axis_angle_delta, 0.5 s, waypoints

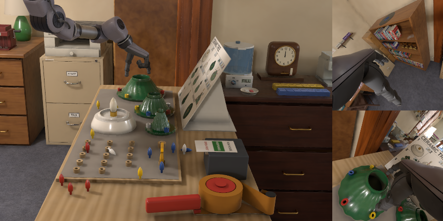R 592 -310 979, 1 -1 -100, 79 -61 1, 59, tips 15 -4 125, 25 97 126, 5 44 74, -11 40 66, -27 37 59. L 488 386 1467, 0 0 -100, -100 0 0, 96, tips 15 12 123, 26 -105 124, 5 -106 125, -16 -106 122, -40 -102 103. Base. Camera -838 -1246 1439, 82 46 -34, 50 -87 3

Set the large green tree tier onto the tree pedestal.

right position: 2.7 0.6 -0.4; rotation: -0.19 -0.98 0.03 0.2; gripper: 5.9; thumb: 0.0 0.0 0.0; index: 0.0 -0.1 0.0; middle: 0.0 0.0 -0.1; ring: 0.0 0.0 0.0; little: 0.0 0.0 0.0
left position: 0.0 0.0 0.0
base: 0.0 0.0 0.0
